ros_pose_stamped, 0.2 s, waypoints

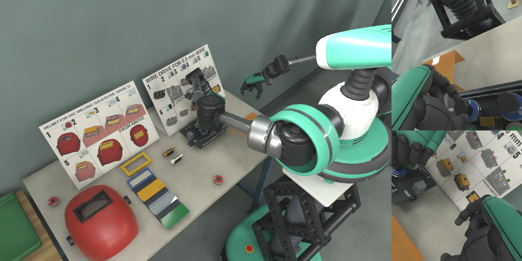R 456 -100 151, 0 0 -100, 89 45 0, 32, tips 15 14 124, 15 79 125, 6 44 74, -10 40 66, -21 39 59. L 480 95 104, 0 -2 -100, 88 47 -1, 11, tips 15 -28 124, 16 -64 126, 7 -45 63, -10 -43 56, -22 -41 51. Base. Camera -215 739 1032, 54 -41 -73, -61 -79 0
right_pose: {position: {x: 0.4560, y: -0.1004, z: 0.1514}, orientation: {x: -0.524, y: -0.852, z: -0.002, w: 0.001}}
right_gripper: {position: 0.0323}
right_thumb: {thumb_x: 0.0155, thumb_y: 0.0142, thumb_z: 0.1244}
right_index: {index_x: 0.0152, index_y: 0.0793, index_z: 0.1253}
right_middle: {middle_x: 0.0065, middle_y: 0.0436, middle_z: 0.0739}
right_ring: {ring_x: -0.0099, ring_y: 0.0400, ring_z: 0.0662}
right_little: {little_x: -0.0213, little_y: 0.0385, little_z: 0.0592}
left_pose: {position: {x: 0.4804, y: 0.0953, z: 0.1038}, orientation: {x: 0.514, y: 0.858, z: -0.008, w: 0.003}}
left_gripper: {position: 0.0113}
left_thumb: {thumb_x: 0.0155, thumb_y: -0.0282, thumb_z: 0.1241}
left_index: {index_x: 0.0158, index_y: -0.0640, index_z: 0.1258}
left_middle: {middle_x: 0.0065, middle_y: -0.0449, middle_z: 0.0626}
left_ring: {ring_x: -0.0104, ring_y: -0.0426, ring_z: 0.0558}
left_little: {little_x: -0.0222, little_y: -0.0415, little_z: 0.0506}
base: {forward: 0.0000, left: 0.0000, turn_left: 0.000}

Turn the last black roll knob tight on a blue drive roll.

right_pose: {position: {x: 0.4557, y: -0.1001, z: 0.1514}, orientation: {x: -0.524, y: -0.852, z: -0.002, w: 0.001}}
right_gripper: {position: 0.0325}
right_thumb: {thumb_x: 0.0153, thumb_y: 0.0136, thumb_z: 0.1242}
right_index: {index_x: 0.0152, index_y: 0.0794, index_z: 0.1253}
right_middle: {middle_x: 0.0062, middle_y: 0.0428, middle_z: 0.0732}
right_ring: {ring_x: -0.0099, ring_y: 0.0400, ring_z: 0.0663}
right_little: {little_x: -0.0206, little_y: 0.0387, little_z: 0.0586}
left_pose: {position: {x: 0.4799, y: 0.0961, z: 0.1044}, orientation: {x: 0.611, y: 0.791, z: -0.003, w: -0.002}}
left_gripper: {position: 0.0000}
left_thumb: {thumb_x: 0.0153, thumb_y: -0.0419, thumb_z: 0.1202}
left_index: {index_x: 0.0181, index_y: -0.0475, index_z: 0.1207}
left_middle: {middle_x: 0.0064, middle_y: -0.0451, middle_z: 0.0630}
left_ring: {ring_x: -0.0107, ring_y: -0.0435, ring_z: 0.0556}
left_little: {little_x: -0.0218, little_y: -0.0415, little_z: 0.0506}
base: {forward: 0.0000, left: -0.0001, turn_left: 0.000}
